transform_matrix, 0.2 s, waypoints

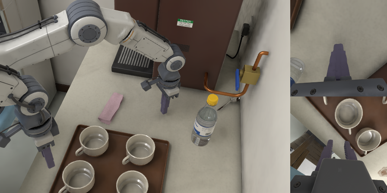R 499 101 165, 0 0 -100, 68 -73 0, 28. L 767 444 34, 0 0 -100, -63 78 0, 0. Camera 787 -284 893, -8 67 -74, 98 19 6
right matrix: 0.733 0.680 -0.004 0.499 0.680 -0.733 0.003 0.101 -0.001 -0.004 -1.000 0.165; gripper: 0.028
left matrix: -0.778 -0.628 -0.001 0.767 -0.628 0.778 -0.004 0.444 0.004 -0.003 -1.000 0.034; gripper: 0.000

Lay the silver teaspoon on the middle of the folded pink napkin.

left matrix: -0.789 -0.607 0.095 0.797 -0.603 0.795 0.072 0.458 -0.119 0.000 -0.993 0.036
